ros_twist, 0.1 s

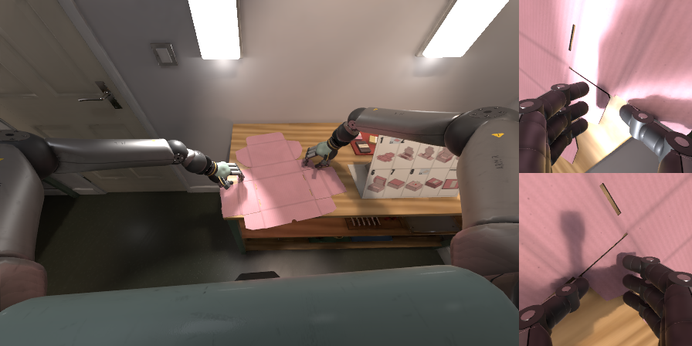R 645 -301 846, 14 30 -94, 39 86 33, 36, tips 0 -27 144, 23 26 147, 0 26 147, -23 26 147. L 574 78 848, 23 -48 -85, -37 77 -53, 33, tips 0 24 144, 23 -26 147, 0 -26 147, -23 -26 147. Base. Head -4 54. Camera 129 -6 1502, 58 -4 -81, -7 -100 0

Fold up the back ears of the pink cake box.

right_twist: {linear: {x: -0.104, y: 0.089, z: -0.003}, angular: {x: 0.02, y: -0.02, z: 0.29}}
right_gripper: {position: 0.038}
right_thumb: {thumb_x: 0.000, thumb_y: 0.000, thumb_z: 0.000}
right_index: {index_x: 0.000, index_y: 0.000, index_z: 0.000}
right_middle: {middle_x: 0.000, middle_y: 0.000, middle_z: 0.000}
right_ring: {ring_x: 0.000, ring_y: 0.000, ring_z: 0.000}
left_twist: {linear: {x: -0.042, y: 0.097, z: -0.002}, angular: {x: 0.00, y: -0.01, z: -0.52}}
left_gripper: {position: 0.039}
left_thumb: {thumb_x: 0.000, thumb_y: 0.017, thumb_z: 0.006}
left_index: {index_x: 0.000, index_y: 0.000, index_z: 0.000}
left_middle: {middle_x: 0.000, middle_y: 0.000, middle_z: 0.000}
left_ring: {ring_x: 0.000, ring_y: 0.000, ring_z: 0.000}
cmd_vel: {linear: {x: 0.000, y: 0.000}, angular: {z: 0.00}}
head: {pan: 0.00, tilt: 0.00}
